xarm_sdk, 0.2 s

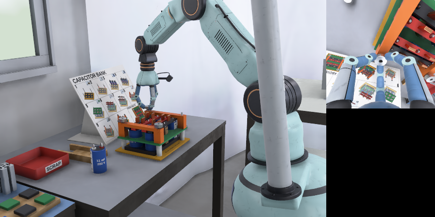R 514 -211 136, 0 1 -100, 9 100 1, 23, tips 0 -19 146, 16 10 146, -18 9 146. Base. Camera -218 948 493, 48 -84 -26, -87 -49 -2
arm.set_servo_cartesian([513.7, -210.9, 136.0, 179.5, 0.1, 175.0])
arm.set_gripper_position(136)
arm.move_thumb(0.0, -18.7, 145.7)
arm.move_index(16.4, 9.9, 145.9)
arm.move_middle(-17.9, 9.1, 146.3)
base.move(0.0, 0.0, 0.0)

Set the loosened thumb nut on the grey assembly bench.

arm.set_servo_cartesian([513.5, -209.4, 139.3, 179.7, 0.3, 201.6])
arm.set_gripper_position(47)
arm.move_thumb(0.0, -0.2, 135.8)
arm.move_index(-7.5, -4.1, 130.1)
arm.move_middle(9.0, -2.9, 129.3)
base.move(-0.1, 0.0, 0.0)
